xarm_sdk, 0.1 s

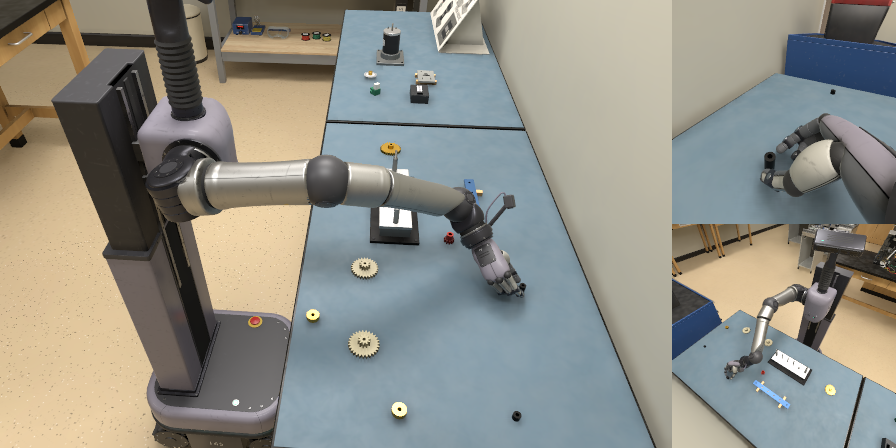R 729 -189 20, 68 -1 -73, -1 -100 1, 14, tips 12 20 105, 13 58 105, 5 37 63, -8 34 56. Base. Camera 414 -879 770, -5 75 -66, 100 8 0
arm.set_servo_cartesian([728.7, -189.2, 19.8, 179.5, -43.0, -0.3])
arm.set_gripper_position(153)
arm.move_thumb(12.2, 20.2, 104.6)
arm.move_index(12.7, 58.0, 105.3)
arm.move_middle(5.1, 36.6, 62.6)
arm.move_ring(-8.3, 33.7, 55.9)
base.move(0.0, 0.0, 0.0)

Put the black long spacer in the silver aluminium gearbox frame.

arm.set_servo_cartesian([733.0, -189.3, 15.4, 179.5, -43.1, -0.2])
arm.set_gripper_position(149)
arm.move_thumb(11.9, 20.7, 104.2)
arm.move_index(12.9, 58.1, 105.5)
arm.move_middle(5.1, 36.6, 62.7)
arm.move_ring(-8.3, 33.7, 56.0)
base.move(0.0, -0.1, 0.0)
